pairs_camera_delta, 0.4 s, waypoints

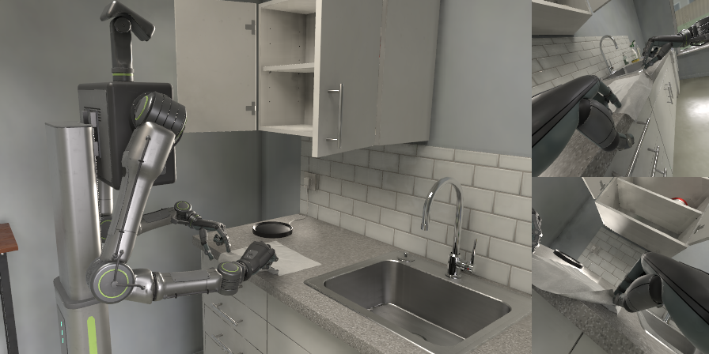R 3 294 1438, 42 47 78, 33 -88 36, 0, tips 17 48 149, 20 61 149, 7 53 75, -12 51 67, -26 49 61. L -183 297 1667, 36 91 -23, -86 42 31, 42, tips 18 -14 148, 18 -95 150, 7 -52 89, -12 -48 79, -25 -46 71. Camera 1530, 0 -98 -20

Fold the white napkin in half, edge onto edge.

R: position x=+0 y=+0 z=-1 thumb thumb_x=+2 thumb_y=+14 thumb_z=-5 index index_x=+2 index_y=-12 index_z=-5 middle middle_x=+0 middle_y=+0 middle_z=+0 ring ring_x=+0 ring_y=+0 ring_z=+0 little little_x=+1 little_y=-1 little_z=+0 | L: position x=-3 y=+0 z=-15 rotation rx=+3.2 ry=+6.3 rz=-17.1 grip=-8 thumb thumb_x=+0 thumb_y=-7 thumb_z=+0 index index_x=+0 index_y=+6 index_z=-1 middle middle_x=+0 middle_y=+0 middle_z=-1 ring ring_x=-1 ring_y=+0 ring_z=+0 little little_x=+0 little_y=+0 little_z=+0
